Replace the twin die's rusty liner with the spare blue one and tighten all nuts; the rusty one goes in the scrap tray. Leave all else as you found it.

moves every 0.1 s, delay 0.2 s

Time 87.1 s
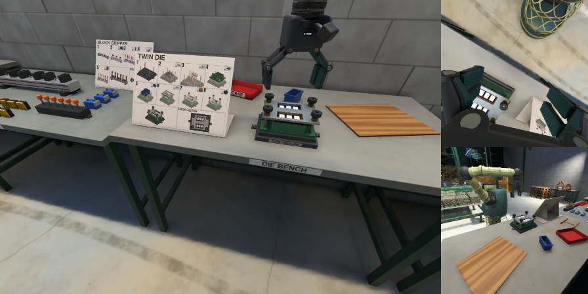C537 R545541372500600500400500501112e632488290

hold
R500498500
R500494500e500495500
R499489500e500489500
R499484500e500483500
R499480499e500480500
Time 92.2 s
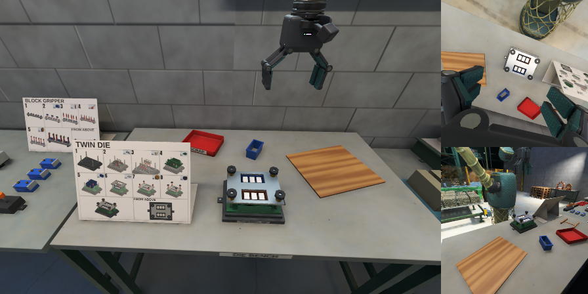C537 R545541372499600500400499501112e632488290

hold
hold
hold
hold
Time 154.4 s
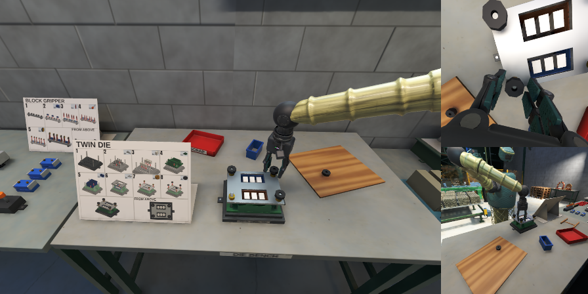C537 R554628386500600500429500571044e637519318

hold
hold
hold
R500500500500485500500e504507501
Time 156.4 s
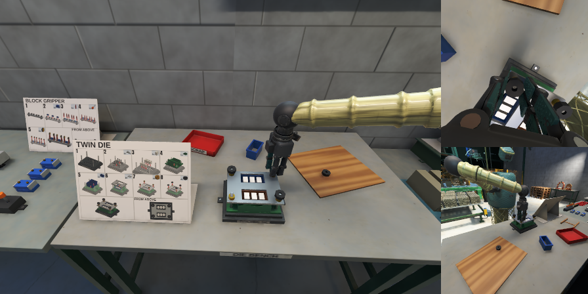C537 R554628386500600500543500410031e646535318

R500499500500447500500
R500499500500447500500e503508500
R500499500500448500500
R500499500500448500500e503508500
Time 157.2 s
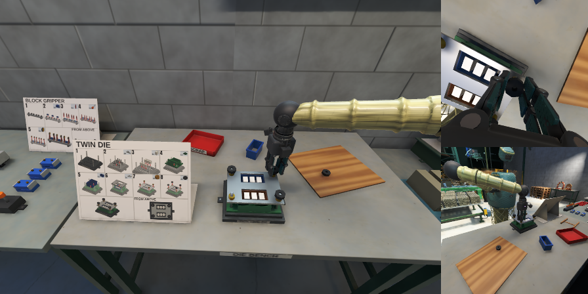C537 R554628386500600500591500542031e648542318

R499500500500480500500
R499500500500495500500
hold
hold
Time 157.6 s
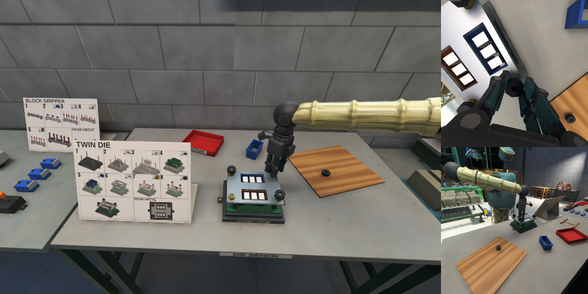C537 R553628386500600500576500565031e648543319

R500500500500500500514
hold
hold
hold
R499499500500511500500e501503500
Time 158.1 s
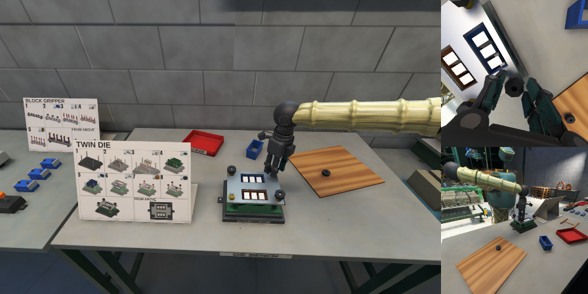C537 R554628386500600500576500565045e649543319

R499499500500531500500
R499500500500546500500e498495500
R499499499500550500500
R500500499500551500500e497494500
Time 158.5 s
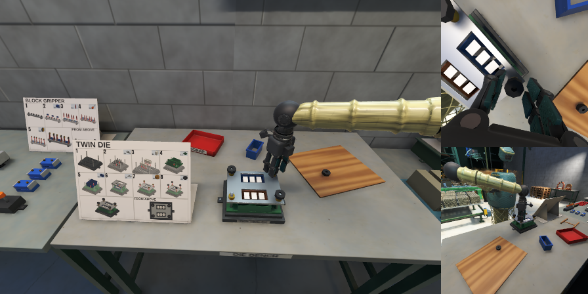C537 R553628386500600500595500531045e648542319

R500499500500551499500
R500500500500551500500e497494500
R499500500500551500500
R500499500500551500500e498494500
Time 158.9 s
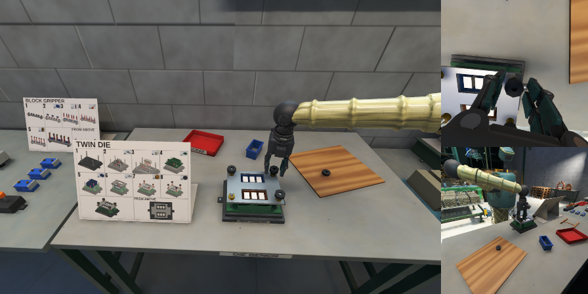C537 R554628386500600500586500448045e647538318

R500499500500551500500
R500500499500550500500e497494500
R499500499500550500500
R499499500500551499500e496492500
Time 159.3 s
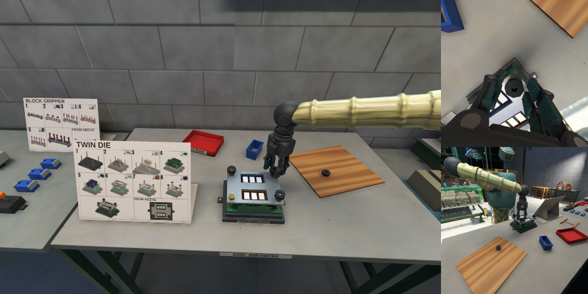C537 R554628386500600500536500407045e646536318

R499499500500551499500
R500500500500552500500e496491500
R500499500500553500500
R500499500500553500500e495490500
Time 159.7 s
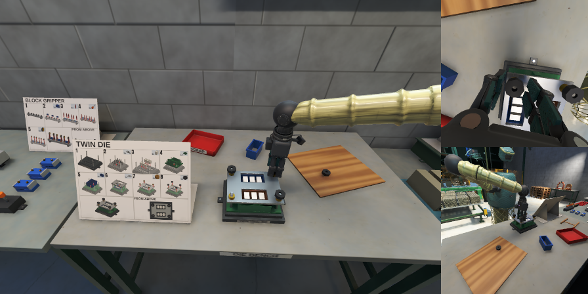C537 R554628386500600500461500408045e644532318

R499500499500553500500
R499500500500553500500e495490499
R499499500500553500500e494490500
R500500500500553500500e493489500
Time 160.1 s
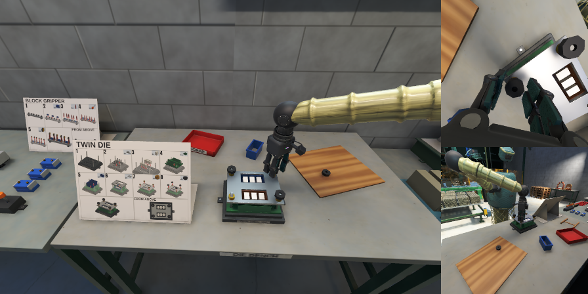C537 R553628386500600500404500473045e642527318

R500499500500553499500e493487499
R500500499500553499500
R499499500500552500500e492486499
R499499500500542500500
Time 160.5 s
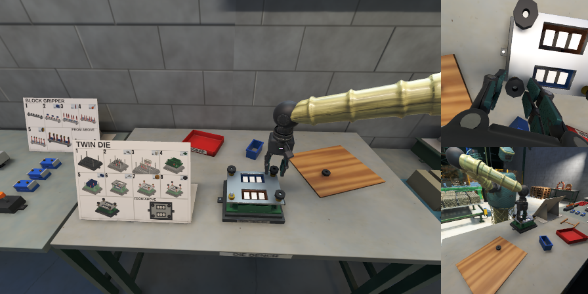C537 R553628386500600500409500541045e638521318

R500500500500528500475e496494500
R500500500500514500500
hold
hold
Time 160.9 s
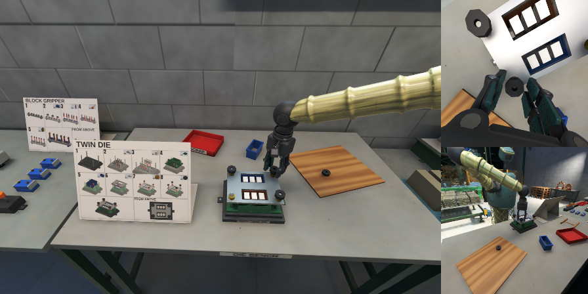C537 R554628386500600500436500577031e637518318

R500499499500499500500
R500499499500482500500
R499499499500461500500e508511500
R499499499500449500500
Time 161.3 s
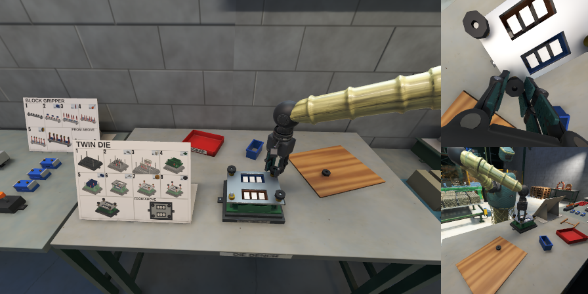C538 R554628386500600500429500570031e637518317

R500499499500446500500e510515500
R500498499500446500500
R500498499500446500500e508514500
R500498499500446500500
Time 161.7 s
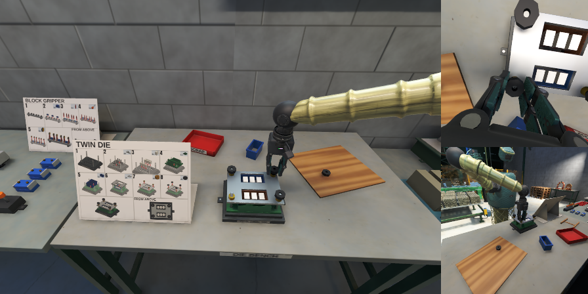C538 R554628386500600500400500501031e641524318

R500498499499447500500e507512500
R500498499499448500500
R500497499500448500500e506512500
R500497499500448500500
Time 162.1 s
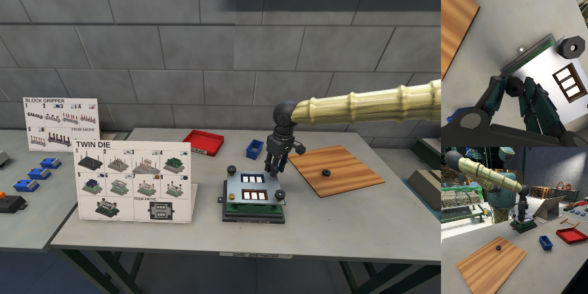C538 R553628386500600500429500430031e643529318

R500497500499448500500e505510500
R500497500500449500500
R500497500500449500500e505510500
R500497500500448500500
